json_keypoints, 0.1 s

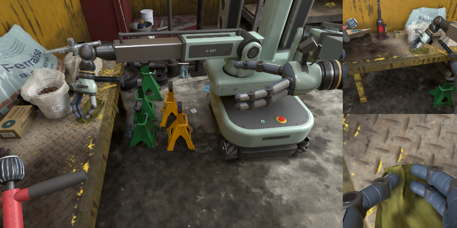R 285 -873 473, 53 -20 -82, -36 -93 -1, 13, tips 0 -9 146, 12 22 147, -12 20 146. L 540 -370 760, -27 -95 -18, -96 28 0, 126, tips 0 75 145, 12 -74 147, -12 -74 147. Camera 916 -546 1024, -73 3 -68, 8 100 -4
{"right": {"points": [220.6, -848.9, 572.1, 290.6, -857.2, 473.5, 278.9, -887.8, 473.3], "thumb": [0.0, -9.1, 145.7], "index": [11.5, 21.8, 147.1], "middle": [-11.5, 19.7, 146.1]}, "left": {"points": [572.9, -256.0, 780.8, 469.9, -349.2, 759.6, 610.3, -389.8, 759.7], "thumb": [0.0, 75.1, 145.5], "index": [11.5, -74.1, 146.5], "middle": [-11.5, -74.1, 146.5]}}

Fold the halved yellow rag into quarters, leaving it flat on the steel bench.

{"right": {"points": [230.3, -845.7, 572.3, 290.9, -855.8, 467.8, 279.4, -886.8, 469.4], "thumb": [0.0, -8.7, 145.6], "index": [11.5, 22.0, 147.0], "middle": [-11.5, 21.2, 147.0]}, "left": {"points": [573.0, -256.5, 780.6, 470.1, -349.7, 759.3, 610.4, -390.2, 759.4]}}
